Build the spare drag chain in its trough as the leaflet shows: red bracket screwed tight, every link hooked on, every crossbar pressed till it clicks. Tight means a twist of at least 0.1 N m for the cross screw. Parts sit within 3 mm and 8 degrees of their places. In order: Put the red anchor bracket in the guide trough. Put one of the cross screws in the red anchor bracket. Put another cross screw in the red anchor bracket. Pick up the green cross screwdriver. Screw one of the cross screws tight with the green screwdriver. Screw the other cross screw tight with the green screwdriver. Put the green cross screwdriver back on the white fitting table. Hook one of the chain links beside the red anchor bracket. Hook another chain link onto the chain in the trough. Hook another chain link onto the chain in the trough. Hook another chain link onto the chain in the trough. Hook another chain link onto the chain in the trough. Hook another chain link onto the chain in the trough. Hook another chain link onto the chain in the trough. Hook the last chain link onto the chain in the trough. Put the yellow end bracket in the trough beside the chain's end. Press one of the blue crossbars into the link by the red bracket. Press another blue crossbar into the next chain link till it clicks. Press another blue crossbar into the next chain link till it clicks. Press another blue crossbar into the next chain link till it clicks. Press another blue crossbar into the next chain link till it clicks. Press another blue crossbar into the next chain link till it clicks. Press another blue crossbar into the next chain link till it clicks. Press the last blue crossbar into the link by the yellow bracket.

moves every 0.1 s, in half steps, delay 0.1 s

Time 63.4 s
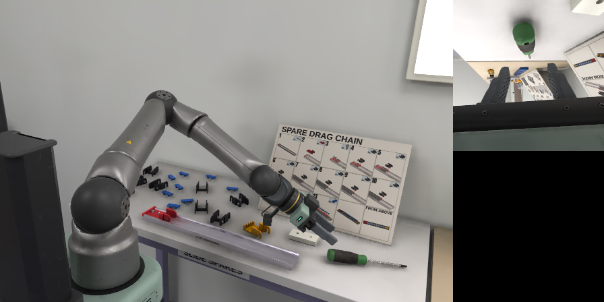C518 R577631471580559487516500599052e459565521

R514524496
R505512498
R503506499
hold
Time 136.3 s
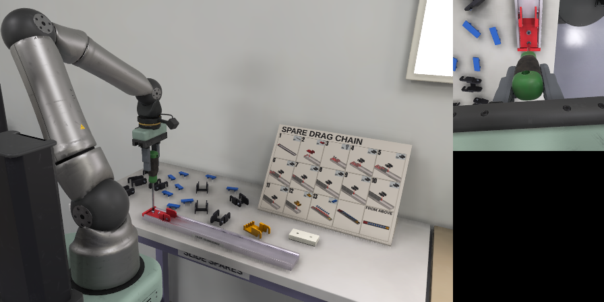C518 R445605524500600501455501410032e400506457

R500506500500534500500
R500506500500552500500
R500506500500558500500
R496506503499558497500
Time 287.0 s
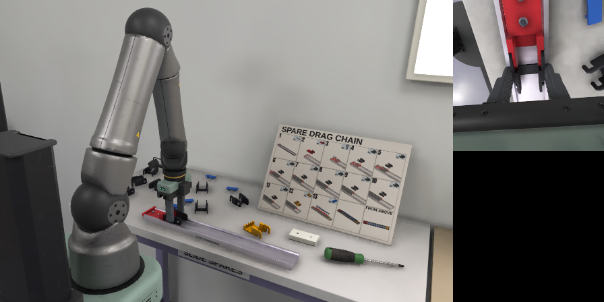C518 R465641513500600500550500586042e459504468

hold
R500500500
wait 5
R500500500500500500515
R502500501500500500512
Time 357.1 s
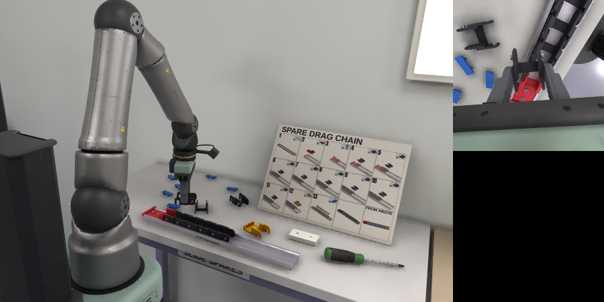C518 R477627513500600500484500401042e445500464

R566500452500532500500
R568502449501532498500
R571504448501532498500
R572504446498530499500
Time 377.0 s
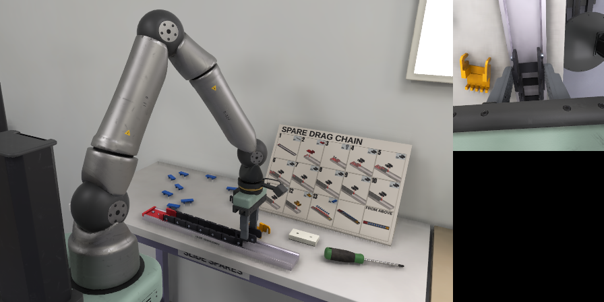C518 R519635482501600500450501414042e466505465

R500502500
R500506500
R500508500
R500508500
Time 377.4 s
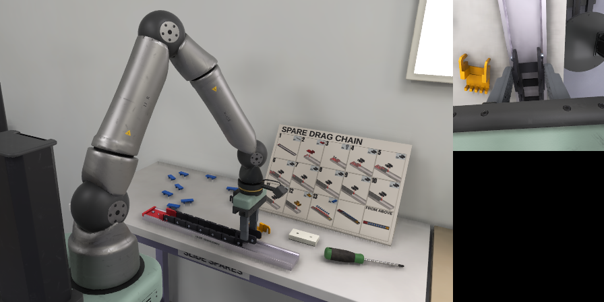C518 R519636482501600500450500414042e467505466

R501510498
R501510498
R500510500
R500510500
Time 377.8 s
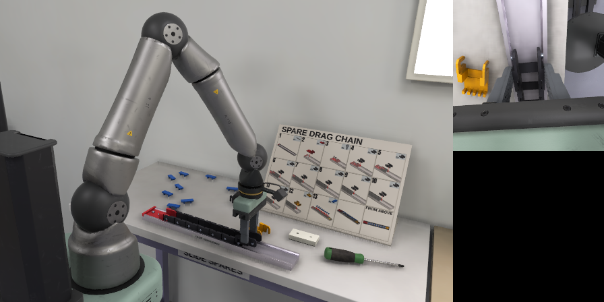C518 R519638481501600500450501414042e468506467

R500510500
R499508502
R499504502
R500504500
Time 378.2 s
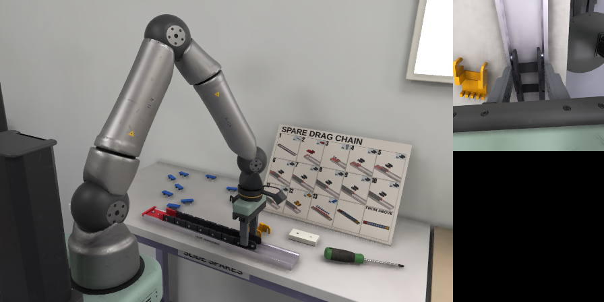C518 R519640482501600500450500414042e469507468

R500504500
R500504500
R500504500
R500504500
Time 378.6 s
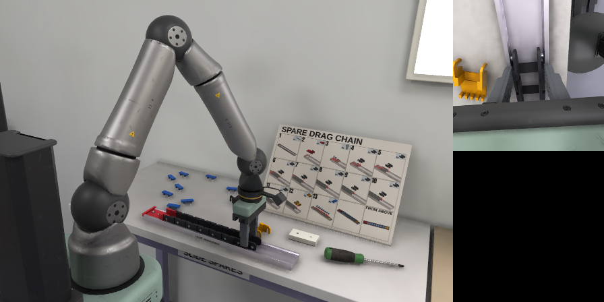C518 R519641482501600500450501414042e470507468

R500504500
R500500500
hold
hold
hold
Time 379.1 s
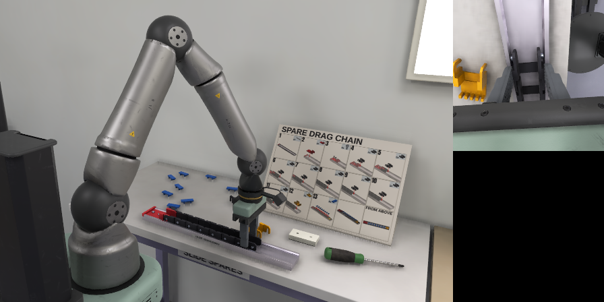C518 R519641482501600500450501414042e470507468

hold
hold
R500500500500500500515
R500500500500500500512
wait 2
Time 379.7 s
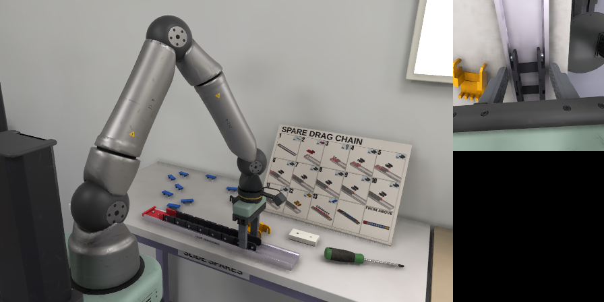C518 R519641482501600500450501414054e470507468

hold
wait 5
R500490500
R498476503
R497460517500498500500
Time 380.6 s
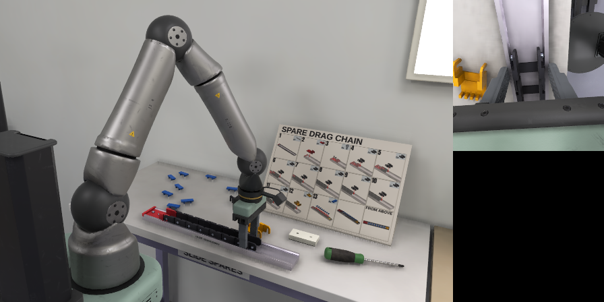C518 R519638482501600500450501414054e468506467

R498450531500494500500
R497458537500484500500
R496472536499472502500
R498480536500466500500
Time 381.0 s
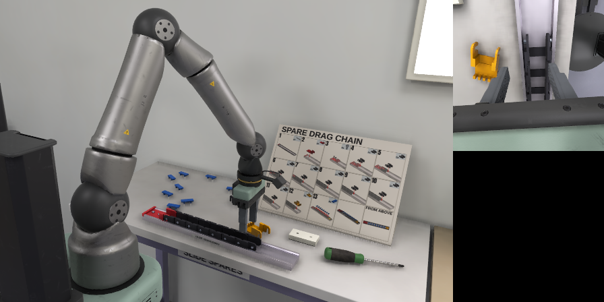C518 R518630488501600500458501409054e463504465

R499486534500464500500
R500490532500464500500
R498492531500464500500
R498492529500466500500
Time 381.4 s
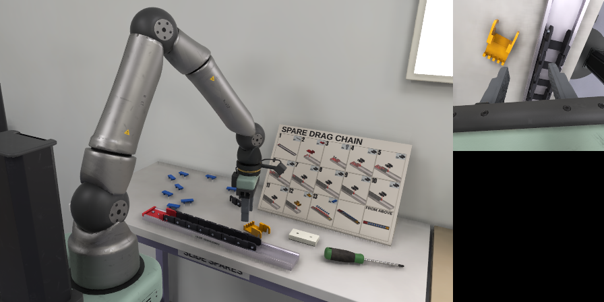C518 R518627496501600500484500401054e462504465

R499494527500466500500
R500496525500464500500
R500494525500464500504
R500494525500466500500
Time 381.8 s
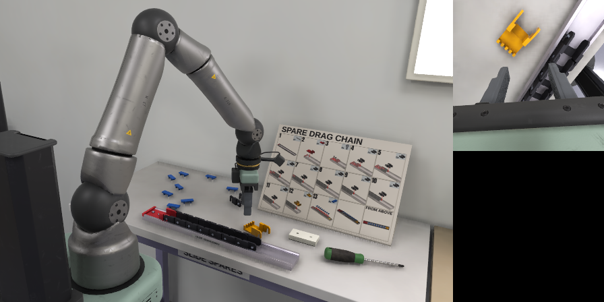C518 R517625502501600500515500401054e463504466

R501496523500466500500
R498500524500466500497
R498500524500464500500
R497498526500464500500
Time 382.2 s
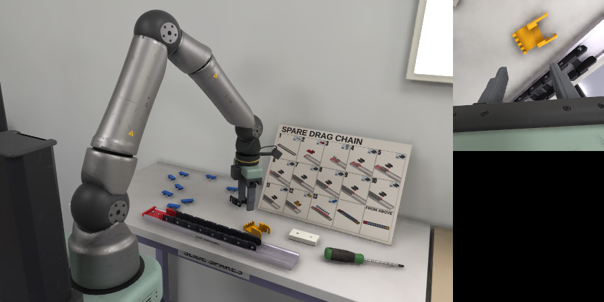C518 R517625507501600500537500407055e464505467

R498498524500466500500
R500498525502466501500
R502498524500466500500
R501498523500464500500
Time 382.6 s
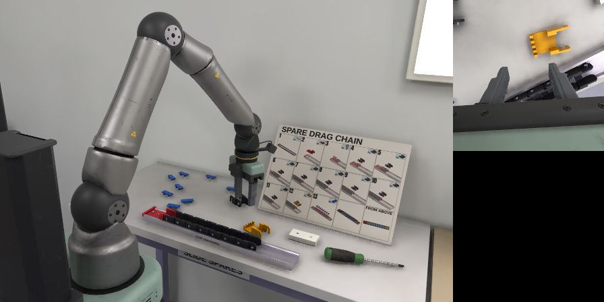C518 R517624512500600501561500421055e466506469

R498500524500464500504
R501500523500466500500
R500498525500466500497
R499500522500466500500
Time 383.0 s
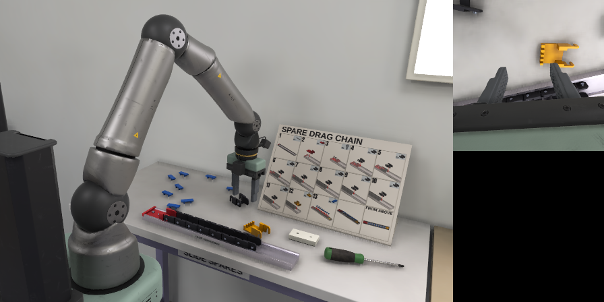C518 R517624518500600500580500440059e468508470

R499500522500466500500
R499500522500464500500
R498502524500464500500
R500500525500466500500
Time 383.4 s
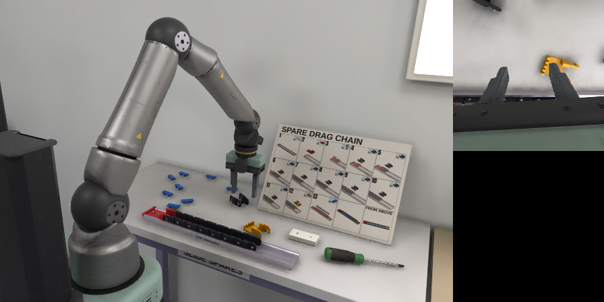C518 R517624523500600500593500464057e470509472

R499500527500466500500
R500498525500466500500
R498500524502464501504
R499502527502464501500
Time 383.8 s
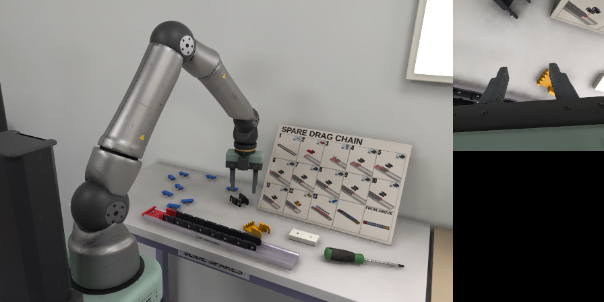C518 R517624528500600500600500490057e472511473

R499502527500466500497
R498502529500466500500
R496502528500466500500
R497502530500466500500
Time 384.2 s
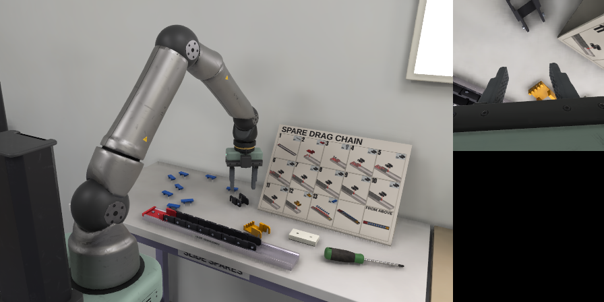C518 R517624534499600500599501517058e474513475

R497504533500464500500
R497504537501464498500
R497506542501466498500
R496512548500474500500
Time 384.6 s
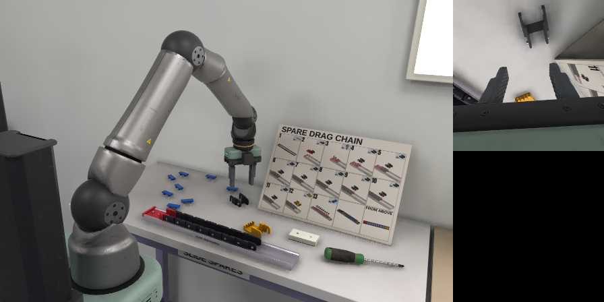C518 R516625542500600500590500543058e477517479

R499516547500484500500
R497516533500492500500
R497512517
R499508506
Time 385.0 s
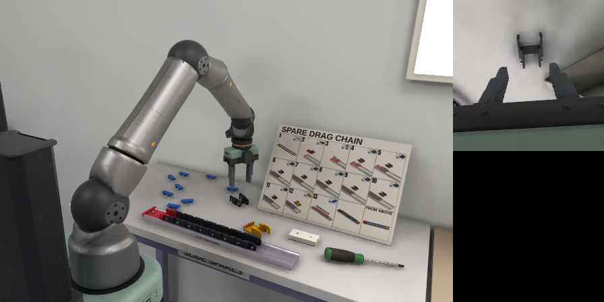C518 R515628551499600500585501553058e479521484

R499506502
R499504502
hold
hold
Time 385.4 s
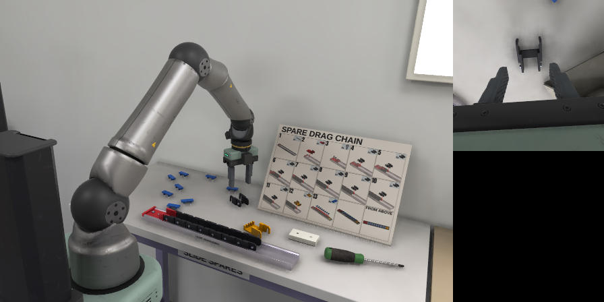C518 R515630551500600500585500553058e479522485

R500500500
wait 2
R502510501500500500503
R503520502500500500497
R503530502
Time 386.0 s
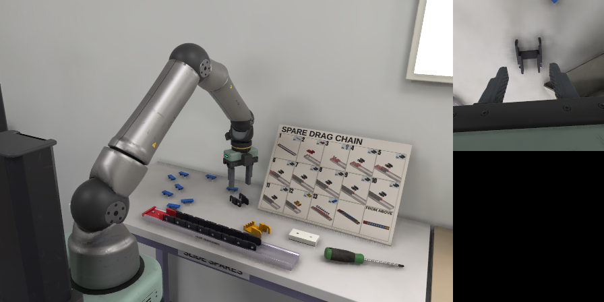C518 R516633552500600500585500553055e480523486

R503538502
R502544501
R502542501
R498530499
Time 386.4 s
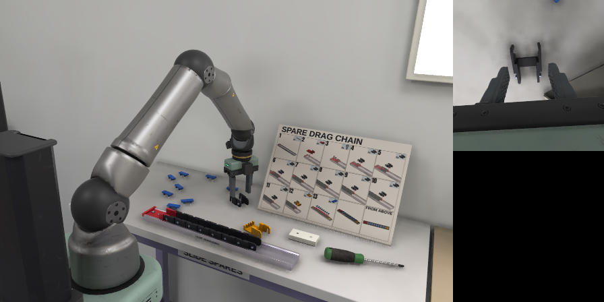C518 R516642552500600500585500553055e482527489

R498518499
R498510499
R500506500
R499502502
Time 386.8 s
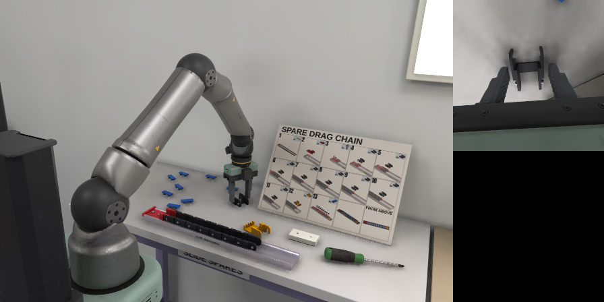C518 R516644552500600500585500553055e482529490

R499502502
hold
R500500500
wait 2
R500500500500500500460
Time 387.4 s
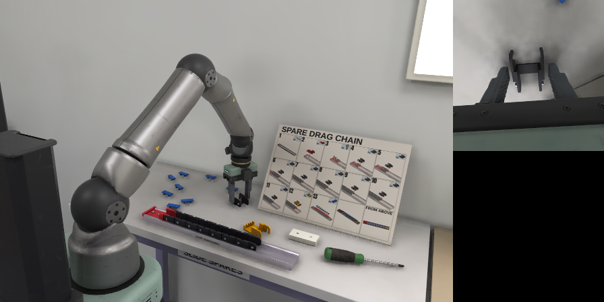C518 R516644552500600500585500553055e482529490

R500500500500500500460
R500500500500500500460
R500500500500500500490
R500500500500500500490
R500500500500500500490
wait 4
R501488498
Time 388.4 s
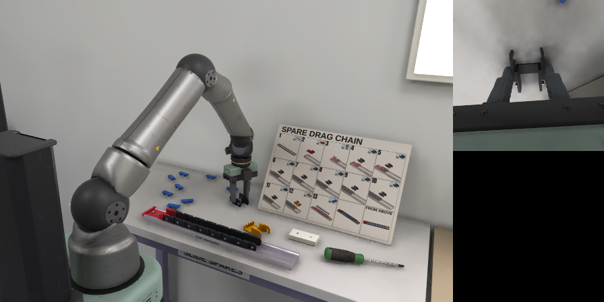C518 R516644552500600500585500553042e482529490

R501474494
R505458475500498500500
R507448456500496500500
R511448435500492500500
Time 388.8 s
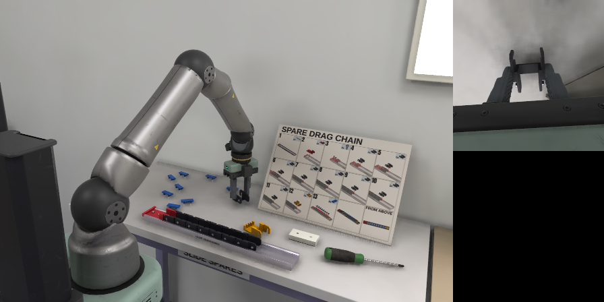C518 R516637548500600500584500554042e481522484

R514456423499488502500
R515470417499484502500
R514480414500480500500
R515486412500478500500
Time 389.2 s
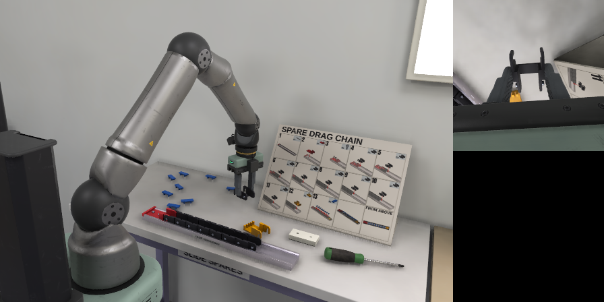C518 R520628529500600501577500564042e479513470

R517490409500478500500
R517496404499478502500
R517498401499478502500
R517500404500480500500
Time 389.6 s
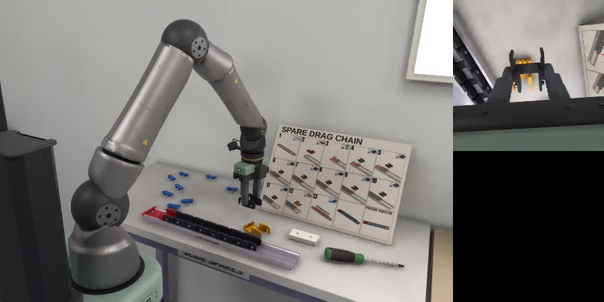C518 R523627508499600500565500576042e478507458

R515504405498480499500
R514506407498482499500
R513508411500484500500
R512516417500488500500
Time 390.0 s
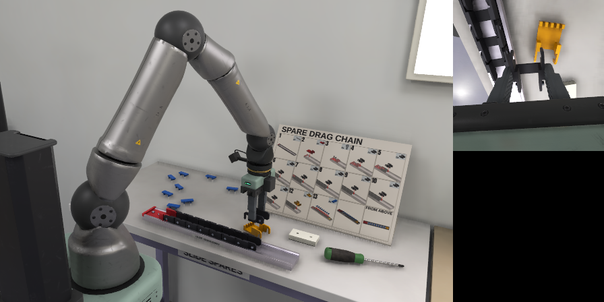C518 R526628490500600500555500584042e477504448

R512522431500494500500
R507520456
R502514480
R501510494
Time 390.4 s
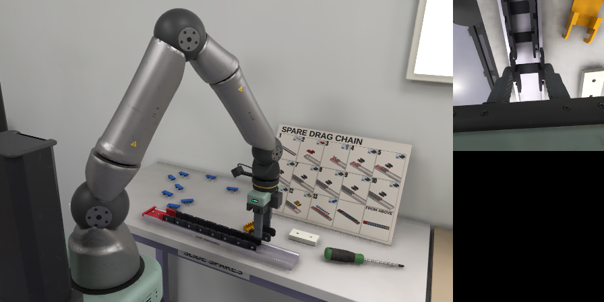C518 R528632477499600501551500586042e479505444

hold
R501502498
R501502498
hold
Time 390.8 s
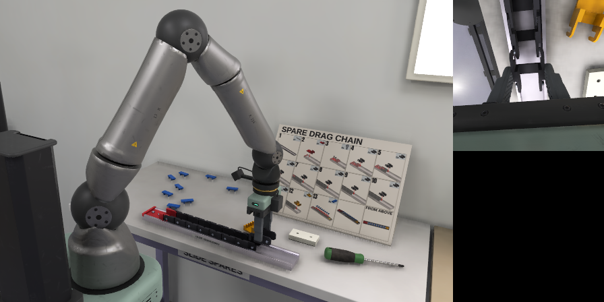C518 R528633476499600500551500586042e480505444

hold
hold
R499502502500498500500
R499506502
hold
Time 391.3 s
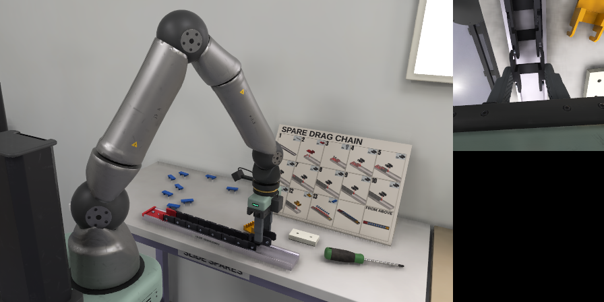C518 R528634476499600500550500586042e480505445

R502504501
hold
R500502500
hold
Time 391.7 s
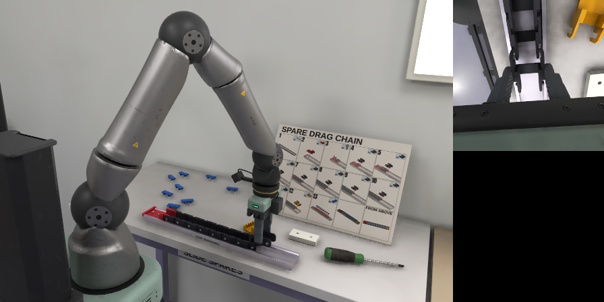C518 R528634477499600500550500586042e481506445

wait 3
R502502501
hold
R500502500
hold
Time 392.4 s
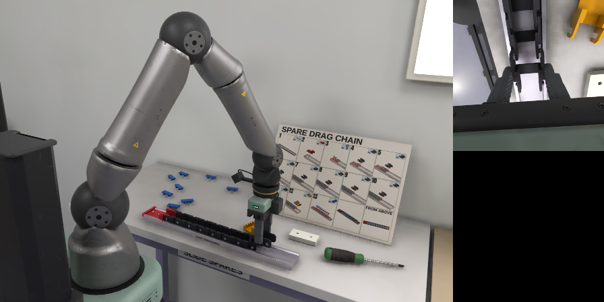C518 R528635477499600500550500586042e481506445

R501502498
R501504498
R500508500
R499510502
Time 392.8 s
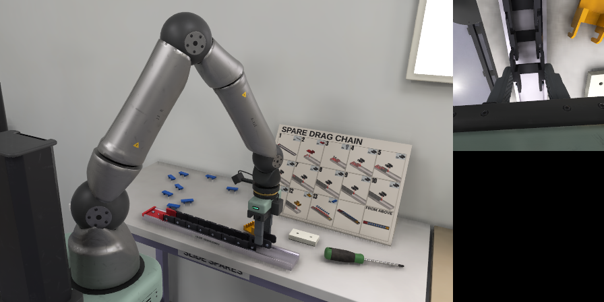C518 R529636476499600500550500586042e482506445

R499510502
R499510502
R500510500
R500512500
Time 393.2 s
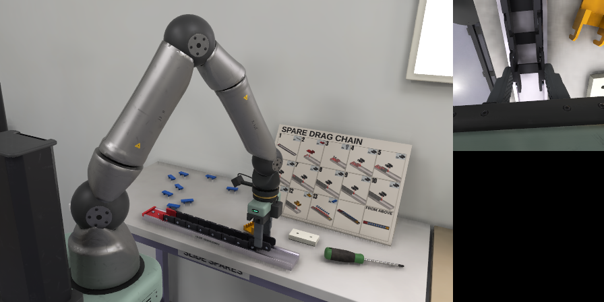C518 R529638477499600500550500586042e483507446

R498512499
R498510499
hold
R500502500
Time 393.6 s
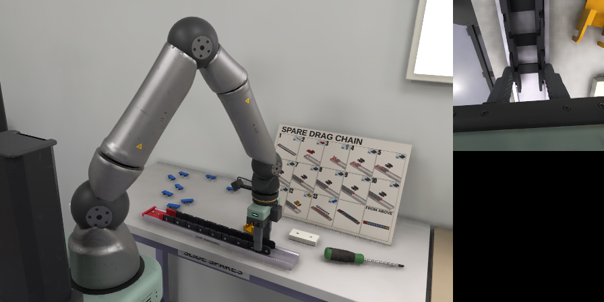C518 R528640476499600500551500586042e485508446

R500502500
hold
R501504498
R501504498
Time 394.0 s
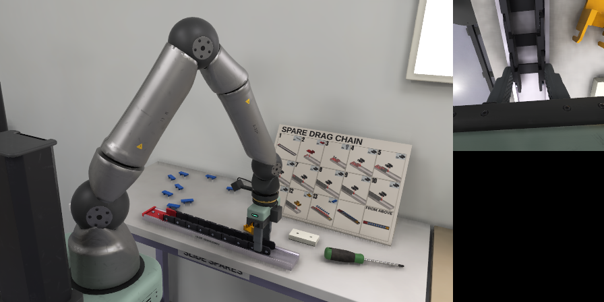C518 R528641476499600500550500586042e485508447

R500504500
R500500500
hold
hold
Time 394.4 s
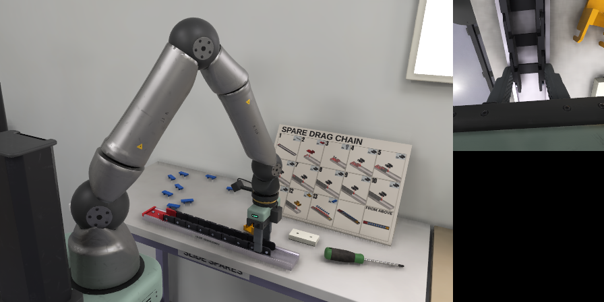C518 R528641476499600500551500586042e485508447

hold
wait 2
R500500500500500500514
R500500500500500500512
hold
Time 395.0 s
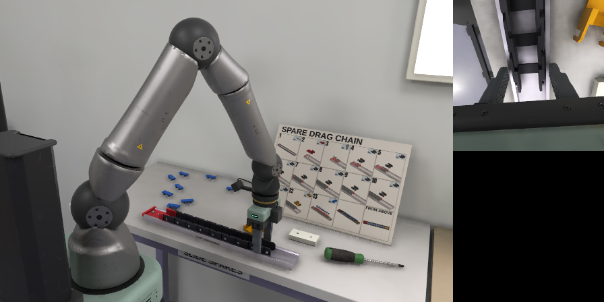C518 R528641476499600500551500586054e485508447

hold
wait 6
R501482503
R501460507
R501440519500508500500
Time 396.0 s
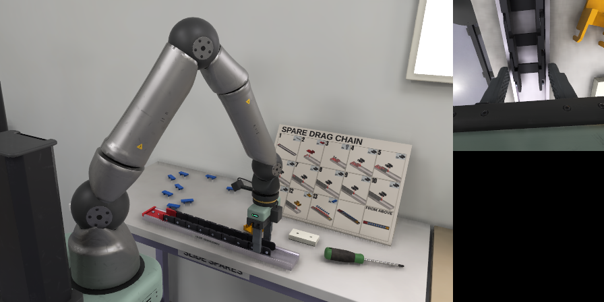C518 R528637477499600500550500586054e482506446

R502432538500518500503
R498446561500526500500
R495468578499528502500
R499490587499526502500
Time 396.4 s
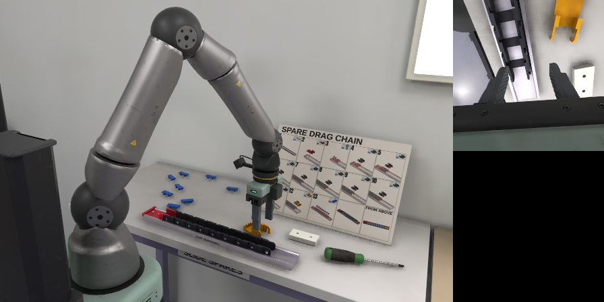C518 R528626487500600500563500578057e476504449

R502506586500524500500
R501516560500514500500
R499520530
R500516512501502498500
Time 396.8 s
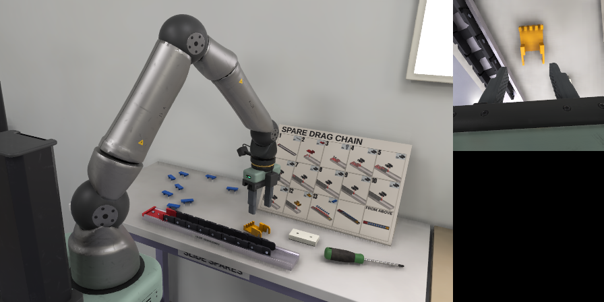C518 R528627502499600500573501568057e480508457

R500512509
R498510503
R497506501
hold
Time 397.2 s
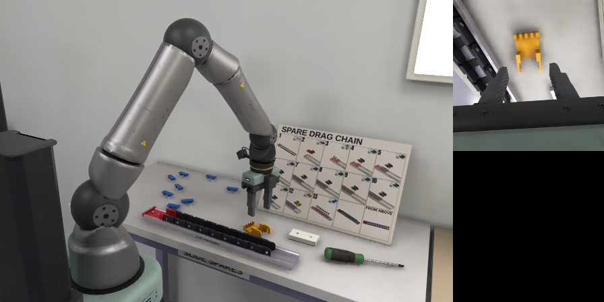C518 R528630504500600500573500568057e481509458

hold
hold
R502510501
R502520501500500500497
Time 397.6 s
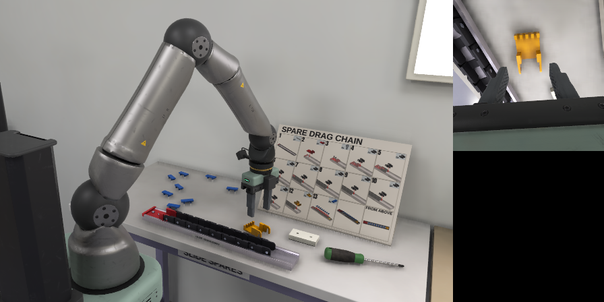C518 R528631504500600500573500568057e481509458

R501530498500500500507
R499538497
R500542500500498500500
R501540503
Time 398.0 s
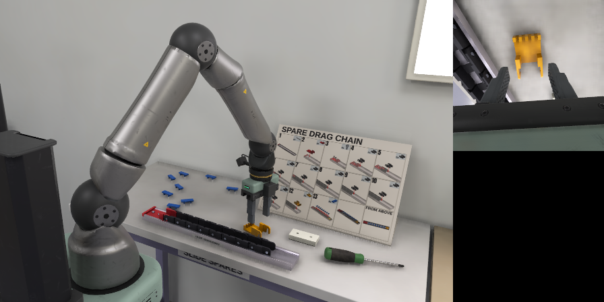C518 R528637503500600500573500568054e485512461

R502528501
R500516500
R498510499
R499506502
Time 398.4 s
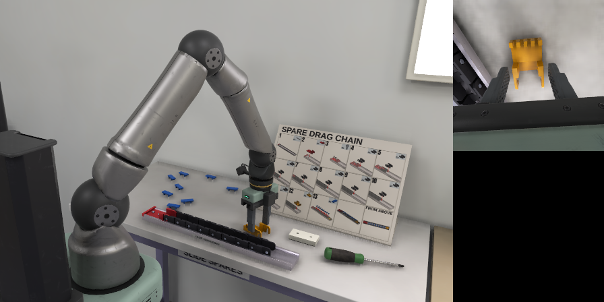C518 R528643504500600500573500569054e488515463

R499504502
hold
R500502500
hold
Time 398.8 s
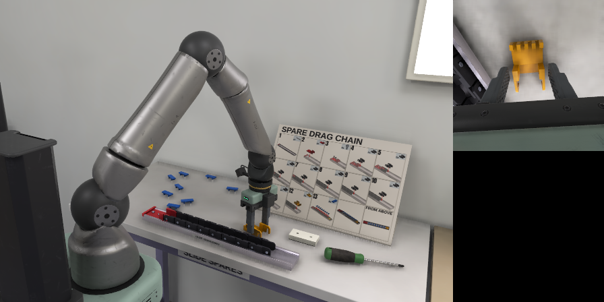C518 R528644504500600500573500569054e488515463

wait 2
R500500500500500500460
R500500500500500500460
R500500500500500500460
R500500500500500500490
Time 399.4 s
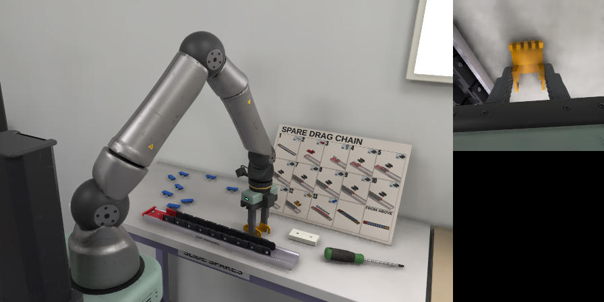C518 R528644504500600500573500569042e488515463

R500500500500500500490
R500500500500500500490
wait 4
R500490500
R501478498500502500500
R502468497500508500500
R502466497500516500500
